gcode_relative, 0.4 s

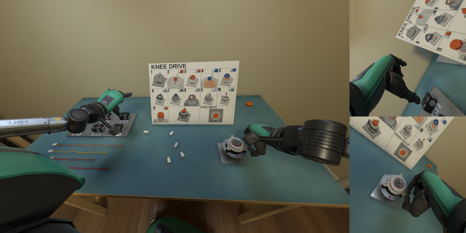R 445 -110 72, 3 1 -100, 96 28 3, 4, tips 17 32 107, 18 59 108, 7 44 67, -10 41 60, -22 40 54. L 459 436 132, 63 32 -70, -77 24 -59, 69, tips 15 12 123, 15 -101 125, 7 -43 75, -10 -40 66, -21 -39 60. Base. Head 22 36. Camera 136 33 451, 67 30 -68, 37 -93 -5

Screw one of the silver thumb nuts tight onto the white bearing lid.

T1 G91 G1 X1.2 Y-1.0 Z-4.9 A0.0 B0.0 C0.0 S1.9
T1 M100 (thumb) 1.3 0.1 -0.3
T2 G91 G1 X0.0 Y0.0 Z0.0 A0.0 B0.0 C0.0 S69.6
